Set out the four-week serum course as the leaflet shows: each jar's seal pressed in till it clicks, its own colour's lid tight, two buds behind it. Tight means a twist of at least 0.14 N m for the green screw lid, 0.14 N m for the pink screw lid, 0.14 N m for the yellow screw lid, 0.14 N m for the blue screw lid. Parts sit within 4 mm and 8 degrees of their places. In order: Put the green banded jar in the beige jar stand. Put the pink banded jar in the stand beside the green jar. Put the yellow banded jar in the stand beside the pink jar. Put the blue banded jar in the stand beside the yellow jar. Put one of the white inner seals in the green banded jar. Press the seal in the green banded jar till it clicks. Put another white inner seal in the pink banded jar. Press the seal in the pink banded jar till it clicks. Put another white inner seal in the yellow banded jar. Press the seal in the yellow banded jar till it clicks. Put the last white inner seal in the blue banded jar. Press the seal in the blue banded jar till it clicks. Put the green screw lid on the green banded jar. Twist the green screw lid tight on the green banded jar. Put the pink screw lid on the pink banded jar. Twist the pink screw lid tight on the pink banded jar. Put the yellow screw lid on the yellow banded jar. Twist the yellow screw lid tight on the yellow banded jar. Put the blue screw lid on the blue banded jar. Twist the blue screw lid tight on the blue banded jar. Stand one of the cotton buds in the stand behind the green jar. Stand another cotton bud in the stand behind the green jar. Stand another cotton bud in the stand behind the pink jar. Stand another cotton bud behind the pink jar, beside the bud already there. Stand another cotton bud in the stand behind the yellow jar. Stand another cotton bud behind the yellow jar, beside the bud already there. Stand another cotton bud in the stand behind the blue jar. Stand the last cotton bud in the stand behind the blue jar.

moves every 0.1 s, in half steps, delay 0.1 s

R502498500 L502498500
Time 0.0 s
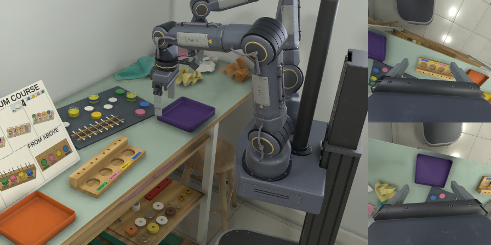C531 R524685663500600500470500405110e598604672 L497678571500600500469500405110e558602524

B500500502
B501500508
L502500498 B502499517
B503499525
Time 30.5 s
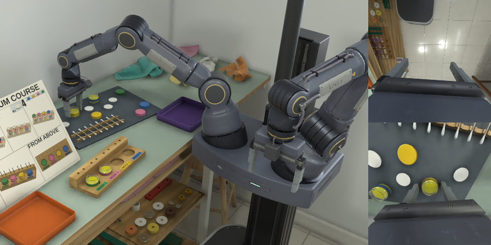C531 R406736653500600500452500412058e467638623 L567678482500600500579500438110e631602523

hold
hold
hold
hold
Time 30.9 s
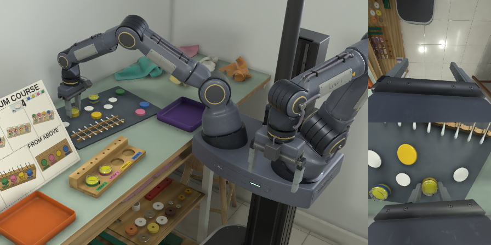C531 R406736652500600500452500412041e467638623 L567678482500600500579500438110e631602523

R502494500
R504474500
R506452494
R520438469
R536438444
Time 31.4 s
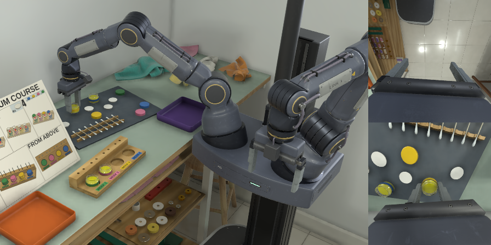C531 R408728650500600500452500412041e471632621 L566678482500600500579500438110e631602523

R551456423
R562480412
R564490408
R564492408
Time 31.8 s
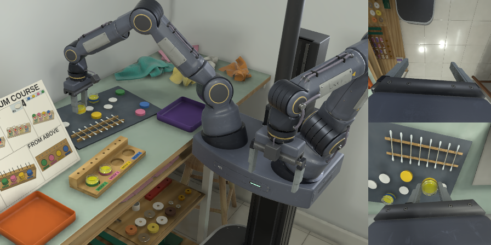C531 R418722634500600500452500412041e480621616 L567678482500600500579500438110e631602523

R564490410
R564488412
R564486408
R564486408
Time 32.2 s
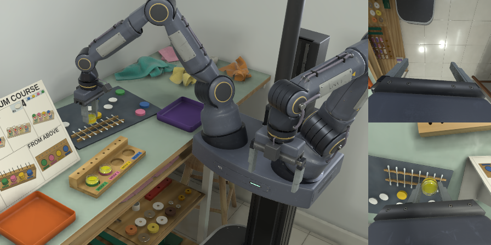C531 R433720611500600500452500412041e493611611 L567678482500600500579500438110e631602523

R562490412
R562492408
R560492410
R564492408
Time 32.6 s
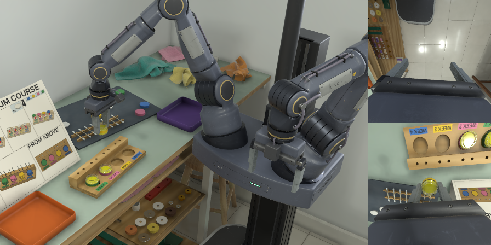C531 R444718594500600500452500412041e499607610 L567678482500600500579500438110e631602523

R566496412
R563502422
R543520447
R524536473
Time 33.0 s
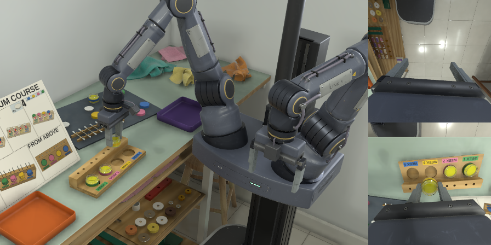C531 R457719576500600500452500412041e504605606 L567678482500600500579500438110e631602523

R511536491
R504520500
R502508502
hold
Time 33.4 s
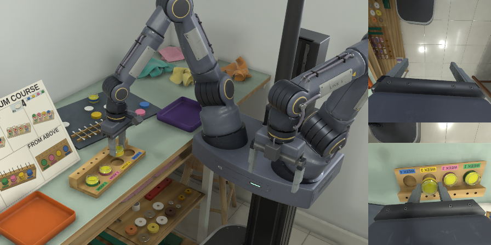C531 R459725573500600500452500412041e501607601 L567678482500600500579500438110e631602523

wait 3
R500500502
R500500504
hold
hold
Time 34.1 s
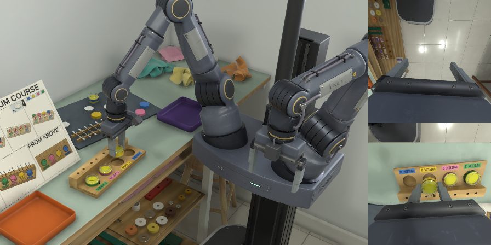C531 R458725574500600500452500412041e501607601 L567678482500600500579500438110e631602523

hold
R500512502
R498526502
R500532502e484514473
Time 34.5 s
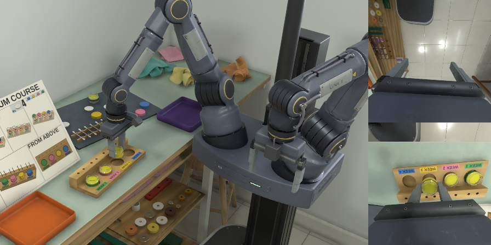C531 R458727574500600500452500412041e500607600 L567678482500600500579500438110e631602523

R502532500
R502528502
R504522502
R504514502
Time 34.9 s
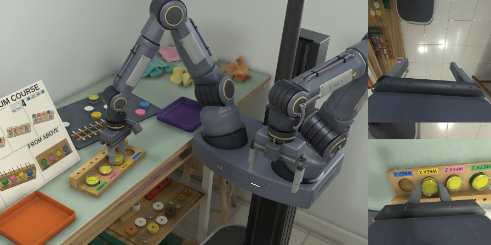C531 R458734574500600500452500412041e497610595 L567678482500600500579500438110e631602523

R502508500
R500504500
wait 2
R502502500500500500514
R502502502500500500509
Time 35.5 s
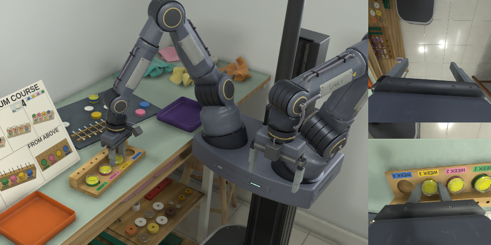C531 R458736574500600500452500412041e495611594 L567678482500600500579500438110e631602523

hold
hold
hold
R500498500
hold
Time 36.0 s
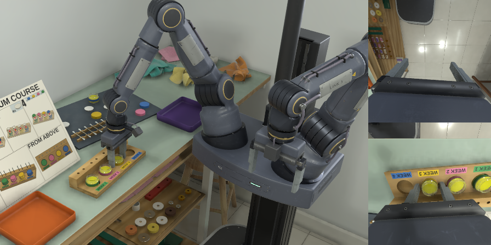C531 R458736574500600500452500412050e495611594 L567678482500600500579500438110e631602523

hold
R502486502
R500466504
R493456522500502500508
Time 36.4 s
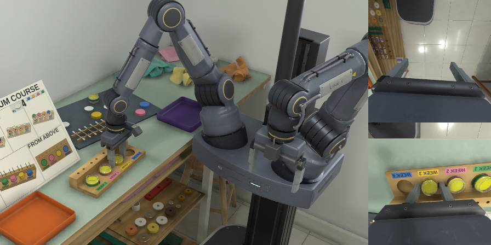C531 R458735574500600500452500412050e496611595 L567678482500600500579500438110e631602523

R482456555
R473466582
R468482596
R466490600
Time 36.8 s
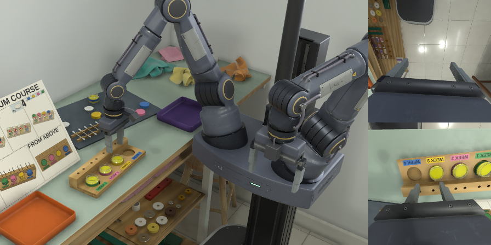C531 R455726584500600500451500413055e500607604 L567678482500600500579500438110e631602523

R468492600
R466490600
R465490602
R465490602500500500500
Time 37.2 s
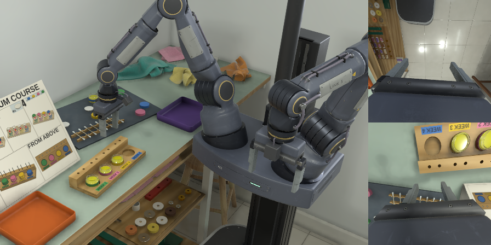C531 R447725606500600500452500413058e499607612 L567678482500600500579500438110e631602523

R470490596
R468490596
R464492598
R464496600
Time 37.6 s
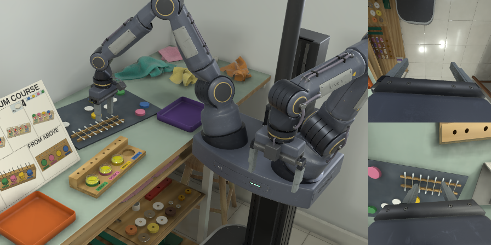C531 R440723628501600500452500413058e495610617 L567678482500600500579500438110e631602523

R465496602
R467494604
R470494600
R467494602
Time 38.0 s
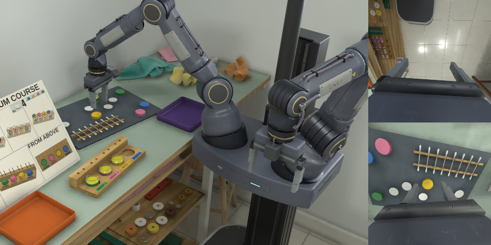C531 R431722653501600500452500412058e485618623 L567678482500600500579500438110e631602523

R467494602
R468496600
R470500596
R475512579
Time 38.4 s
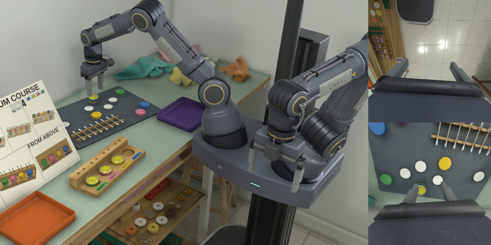C531 R425721672501600500452500412058e478625629 L567678482500600500579500438110e631602523

R487532547
R497536520
R500522504
R502510500
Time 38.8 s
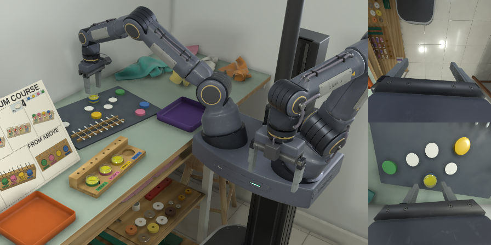C531 R421727683501600500452500412058e473635635 L566678482500600500579500438110e631602523

hold
hold
hold
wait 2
R502496498
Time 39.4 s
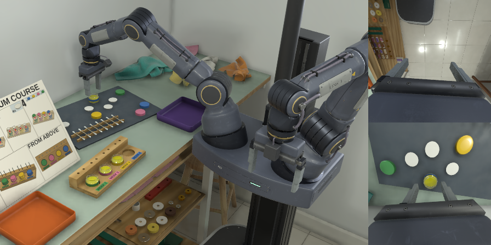C531 R421728683501600500452500413058e472636635 L566678482500600500579500438110e631602523

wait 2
R504498500
hold
R504500500
R504512500
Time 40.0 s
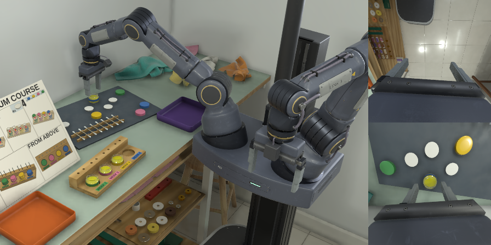C531 R421728683500600500452500413058e472635635 L566678482500600500579500438110e631602523

R504526498
R504530498
R502526498
R502516498
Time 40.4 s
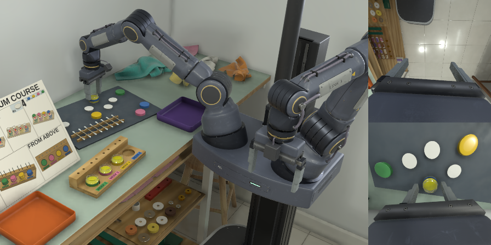C531 R421734683501600500451500413058e471638636 L566678482500600500579500438110e631602523

R502506498
hold
hold
R502498500500500500473
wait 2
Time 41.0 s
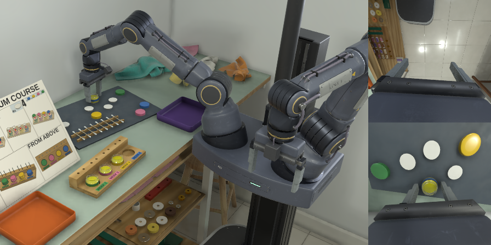C531 R421736683501600500452500413058e471638636 L567678482500600500579500438110e631602523

hold
hold
hold
R502494500
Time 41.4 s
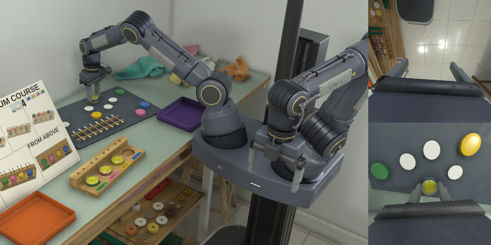C531 R421736683501600500452500413041e471638636 L566678482500600500579500438110e631602523

R504476498
R506452492
R518436469
R532436442
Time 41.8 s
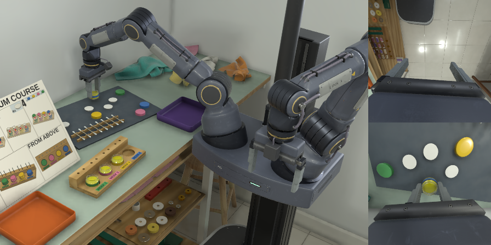C531 R422729681500600500451500413041e472635635 L566678482500600500579500438110e631602523

R543456421
R550480409
R550492405
R548494409
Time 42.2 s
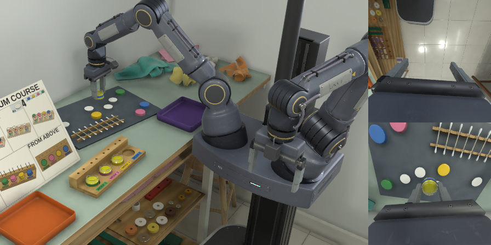C531 R431722663500600500451500413041e482621626 L567678482500600500579500438110e631602523

R548494407
R548494403
R550494403
R552494405
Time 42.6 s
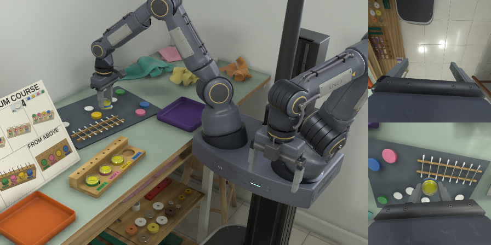C531 R440721643500600500451501413041e493611621 L567678482500600500579500438110e631602523

R552492405
R550490401
R546490407
R544492407
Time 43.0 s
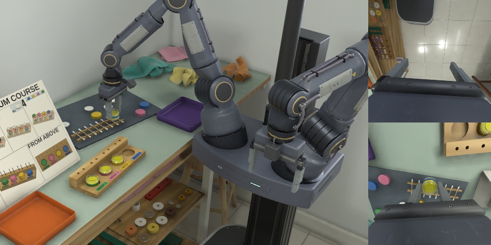C531 R452719619500600500452501412041e506604622 L567678482500600500579500438110e631602523

R544494409
R546494407
R548496407
R545502415
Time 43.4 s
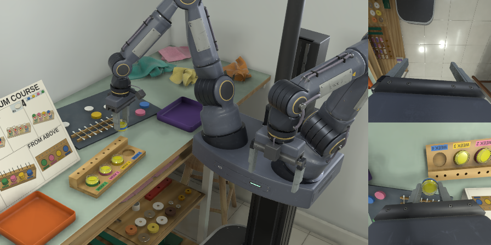C531 R460718601500600501452501412041e510603622 L567678482500600500579500438110e631602523

R534520438
R520536467
R509532487498500500500
R504520498
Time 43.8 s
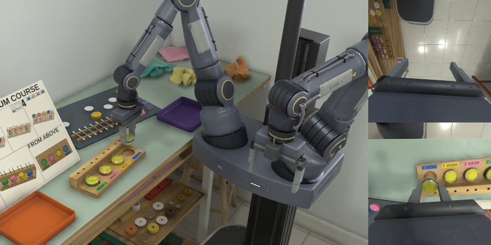C531 R466724589501600500452500412041e506604616 L567678482500600500579500438110e631602523

hold
hold
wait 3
R500500502
hold
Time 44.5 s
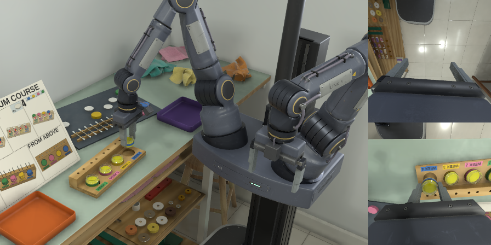C531 R466725589500600500452500412041e505604615 L567678482500600500579500438110e631602523

hold
hold
R504512500
R506524498
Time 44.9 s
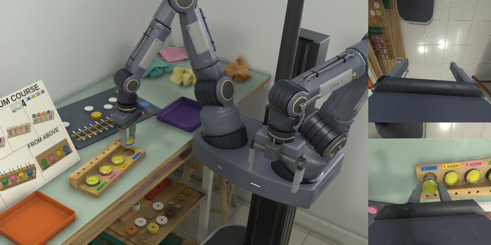C531 R466726589500600500452500412041e505604615 L567678482500600500579500438110e631602523

R506530498
R504528498
R504526498
R504520498
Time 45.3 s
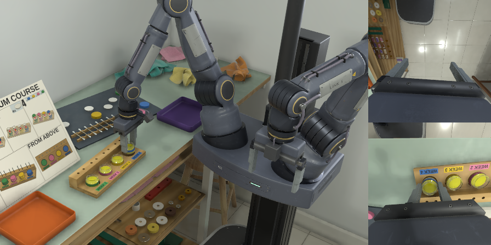C531 R467732588501600500452500412041e501606611 L567678482500600500579500438110e631602523

R502514500
R502510500
R502504502
hold
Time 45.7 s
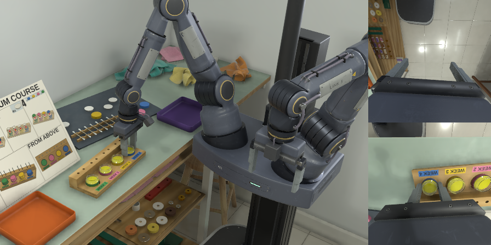C531 R467735588500600500452500412041e498608608 L567678482500600500579500438110e631602523

hold
R502502502500500500515
R502502502500500500509
hold
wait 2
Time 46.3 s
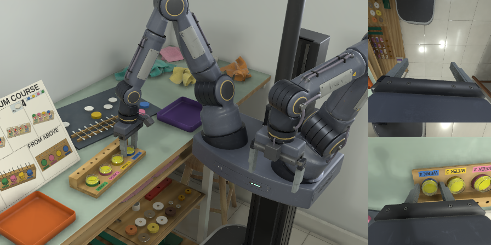C531 R467736588500600500452500412050e498608608 L567678482500600500579500438110e631602523

hold
R502494500
R500478500
R492460505
R466454524
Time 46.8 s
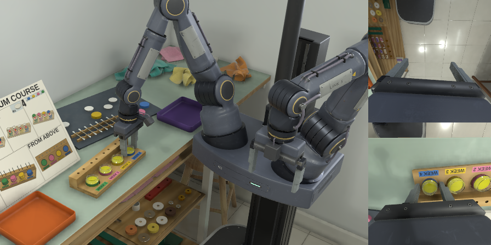C531 R467734588501600500452500412050e499607609 L567678482500600500579500438110e631602523

R439462542
R418474553
R414486555
R414494557
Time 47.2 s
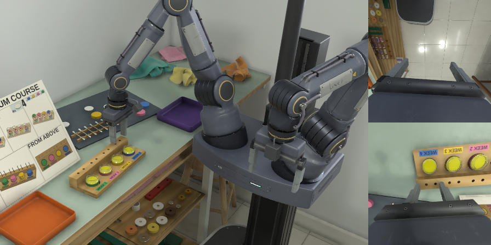C531 R452726597501600500452500412050e499607614 L567678482500600500579500438110e631602523

R416496559
R414498559
R414500555
R412500559
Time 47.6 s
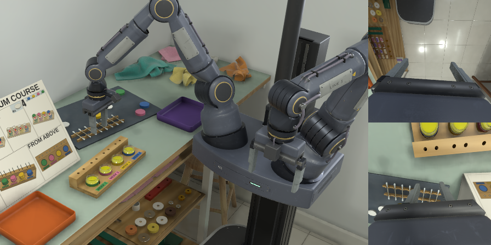C531 R434725610501600500452500412050e489614613 L567678482500600500579500438110e631602523

R416496561
R416494561
R416496557
R418502553
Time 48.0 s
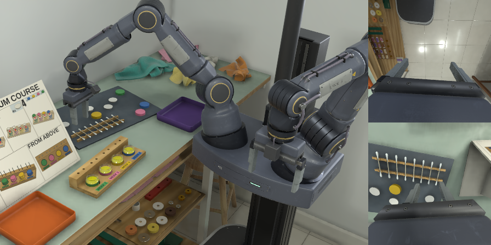C531 R417725622501600500452500412050e480621614 L567678482500600500579500438110e631602523

R427510547
R452524533
R479534517
R496530506
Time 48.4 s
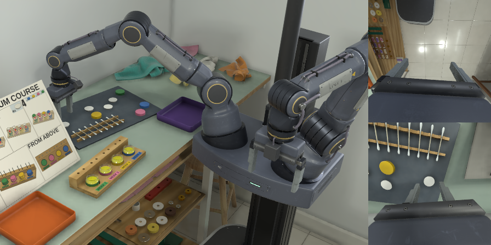C531 R401729632501600500452500412050e468635617 L566678482500600500579500438110e631602523

R502518502
hold
hold
hold
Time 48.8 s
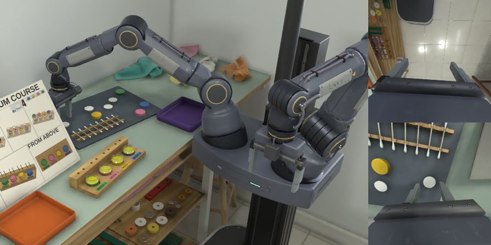C531 R401733632501600500452500412050e468636617 L567678482500600500579500438110e631602523

R502498500
R502500500
R502510500
R504520500
R504522500
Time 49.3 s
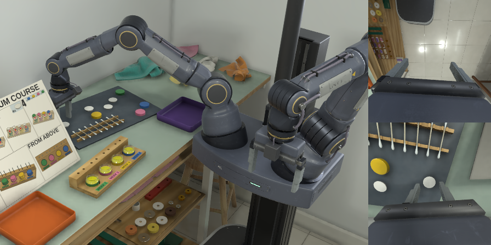C531 R401734632500600500452500412050e467637617 L567678482500600500579500438110e631602523

R504518500
R504512500
hold
R504500500
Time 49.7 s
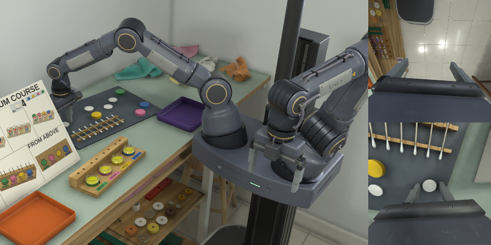C531 R401738632501600500452500412050e466638617 L567678482500600500579500438110e631602523

R502498500500500500479
hold
hold
hold
hold
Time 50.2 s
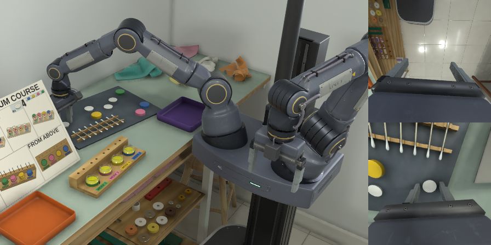C531 R401738632501600500452500412050e466639617 L567678482500600500579500438110e631602523

hold
R504494500
R504474500
R508452497500500502492
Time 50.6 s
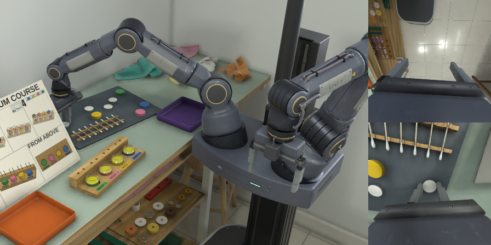C531 R401738632501600500452500412035e467637617 L566678482500600500579500438110e631602523

R527434482
R548426465
R565436450
R576454439500500498500
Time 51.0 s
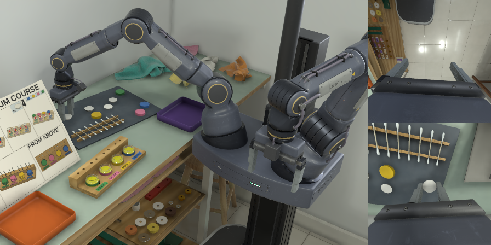C531 R408724627499600500452499412035e477624615 L567678482500600500579500438110e631602523

R582464433
R581466429
R575472427
R569476420
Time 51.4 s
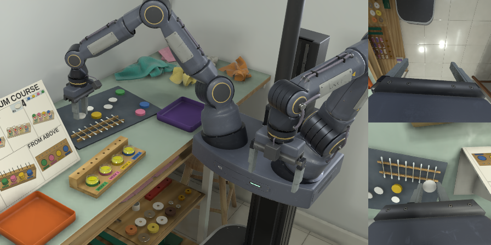C531 R425716612500600500452500412035e491612613 L567678482500600500579500438110e631602523

R558486413
R548494407
R536504400
R526510399
